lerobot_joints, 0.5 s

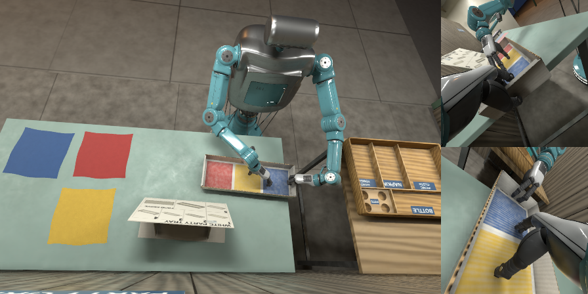R joints 52 11 -51 72 52 -59 -26, 551 -3 815, 7 -1 -100, 43 90 2, 96, tips 16 -10 122, 21 105 124, 4 106 125. L joints 69 22 -64 33 110 -77 -97, 568 190 819, -1 -14 -99, 7 99 -14, 3, tips 17 -41 122, 30 -58 123, 5 -60 122. Torso joints 305. Base. Camera 960 -376 2076, -42 11 -90, 0 99 13
{"right_j1.pos": 51.8, "right_j2.pos": 11.1, "right_j3.pos": -51.4, "right_j4.pos": 72.3, "right_j5.pos": 51.6, "right_j6.pos": -59.3, "right_j7.pos": -25.6, "right_grip.pos": 100, "right_thumb_x.pos": 16.2, "right_thumb_y.pos": -9.6, "right_thumb_z.pos": 122.3, "right_index_x.pos": 21.1, "right_index_y.pos": 105.5, "right_index_z.pos": 124.3, "right_middle_x.pos": 4.2, "right_middle_y.pos": 105.9, "right_middle_z.pos": 125.2, "left_j1.pos": 68.9, "left_j2.pos": 22.3, "left_j3.pos": -63.6, "left_j4.pos": 33.2, "left_j5.pos": 109.7, "left_j6.pos": -77.4, "left_j7.pos": -97.2, "left_grip.pos": 3, "left_thumb_x.pos": 16.6, "left_thumb_y.pos": -41.3, "left_thumb_z.pos": 122.0, "left_index_x.pos": 30.2, "left_index_y.pos": -58.1, "left_index_z.pos": 123.1, "left_middle_x.pos": 4.9, "left_middle_y.pos": -60.2, "left_middle_z.pos": 122.0, "t1.pos": 304.9, "forward.pos": 0.0, "left.pos": 0.0, "turn_left.pos": 0.0}

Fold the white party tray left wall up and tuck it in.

{"right_j1.pos": 51.7, "right_j2.pos": 10.3, "right_j3.pos": -52.2, "right_j4.pos": 69.5, "right_j5.pos": 51.8, "right_j6.pos": -59.5, "right_j7.pos": -26.7, "right_grip.pos": 89, "right_thumb_x.pos": 16.2, "right_thumb_y.pos": -7.5, "right_thumb_z.pos": 122.8, "right_index_x.pos": 21.0, "right_index_y.pos": 105.1, "right_index_z.pos": 124.0, "right_middle_x.pos": 5.9, "right_middle_y.pos": 100.5, "right_middle_z.pos": 127.3, "left_j1.pos": 69.3, "left_j2.pos": 21.4, "left_j3.pos": -63.1, "left_j4.pos": 31.2, "left_j5.pos": 110.2, "left_j6.pos": -78.5, "left_j7.pos": -98.5, "left_grip.pos": 0, "left_thumb_x.pos": 20.6, "left_thumb_y.pos": -74.0, "left_thumb_z.pos": 103.2, "left_index_x.pos": 19.8, "left_index_y.pos": -38.2, "left_index_z.pos": 114.2, "left_middle_x.pos": 4.8, "left_middle_y.pos": -53.6, "left_middle_z.pos": 120.0, "t1.pos": 304.3, "forward.pos": -0.1, "left.pos": -0.1, "turn_left.pos": 0.0}
